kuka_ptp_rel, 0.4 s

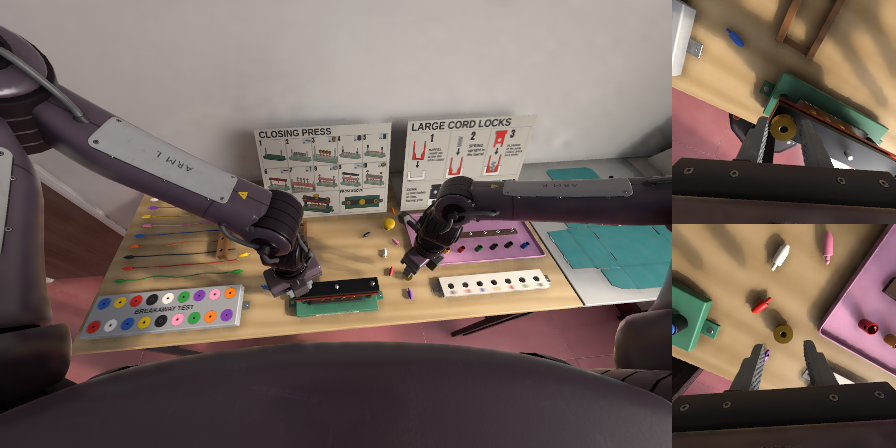R joints 94 52 -124 115 -61 -10 -69, 383 -230 71, -1 0 -100, 61 -79 0, 44. L joints 111 18 -129 128 -53 -2 -142, 314 81 127, 0 0 -100, 44 -90 0, 35. Torso joints 791. Base. Head -2 56. Camera 126 -4 690, 55 -1 -83, -3 -100 0

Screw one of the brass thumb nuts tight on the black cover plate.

R: PTP_REL {A1 -0.07, A2 0.01, A3 -0.04, A4 -0.03, A5 0.09, A6 -0.06, A7 -0.05}
L: PTP_REL {A1 -4.78, A2 3.18, A3 4.60, A4 -0.43, A5 -5.64, A6 -2.07, A7 47.79}
L: GRIP(36.0)
